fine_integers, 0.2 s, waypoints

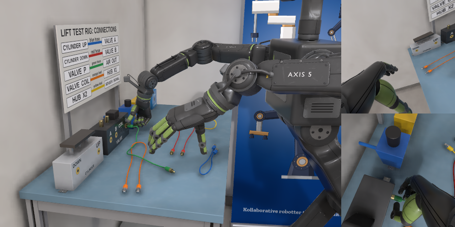R 632 -252 45, 48 41 -77, -24 -78 -57, 12, tips 17 28 107, 18 66 107, 6 43 73, -10 40 65, -22 39 59. L 434 341 204, 13 -21 -97, -99 0 -14, 96, tips 15 12 123, 21 -106 124, 4 -106 125, -13 -107 122, -28 -104 102. Base. Camera 449 1017 487, 1 -96 -29, -100 -1 0
63206,-25208,4451,-24860,5170,-5579,1173,1714,2796,10655,1775,6603,10737,644,4335,7339,-1023,4015,6468,-2156,3860,5860,43442,34088,20381,21541,-21858,3755,9600,1503,1198,12309,2110,-10566,12424,396,-10619,12530,-1255,-10690,12154,-2815,-10438,10221,0,0,0

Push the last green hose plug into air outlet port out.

61714,-26347,6337,-24991,5192,-5498,1159,1701,2815,10657,1779,6589,10730,644,4321,7362,-1027,4025,6553,-2138,3871,5922,43417,34094,20392,21540,-21857,3758,9600,1501,1196,12309,2112,-10564,12424,394,-10618,12530,-1257,-10691,12154,-2816,-10437,10222,28,-3,3
